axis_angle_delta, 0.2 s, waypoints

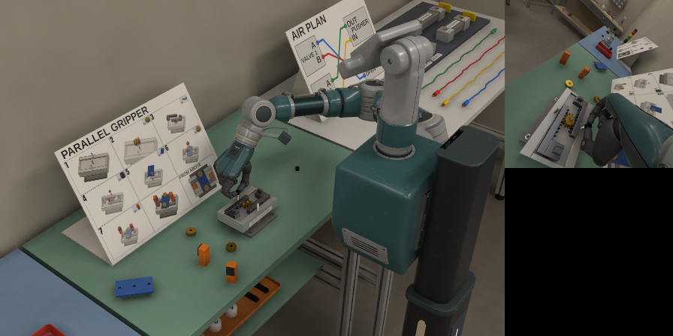R 477 -20 61, 0 1 -100, 4 100 1, 1, tips 17 34 106, 19 56 108, 6 45 63, -10 43 55, -22 42 51. Base. Camera -443 1046 1162, 51 -63 -59, -78 -63 0

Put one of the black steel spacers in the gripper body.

position: -0.1 0.0 -0.2; gripper: 0.0; thumb: 0.1 0.6 -0.3; index: 0.1 -0.6 -0.3; middle: 0.0 0.0 0.0; ring: 0.0 0.0 0.0; little: 0.1 0.0 0.0
base: 0.0 0.0 0.0
